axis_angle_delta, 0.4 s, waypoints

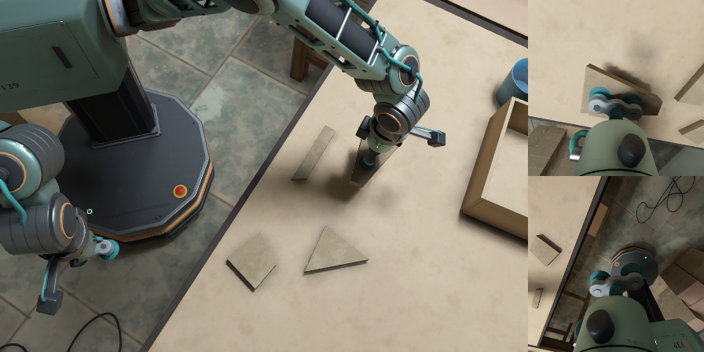R 510 75 980, 0 0 -100, 0 -100 0, 40. L 408 608 866, 0 0 -100, 71 -70 0, 0. Camera 698 298 1683, -34 10 -94, 24 97 1

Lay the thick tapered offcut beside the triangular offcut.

right position: 0.0 0.0 0.0
left position: 4.4 -1.1 -2.3; rotation: 0.32 -0.89 -0.33 0.4
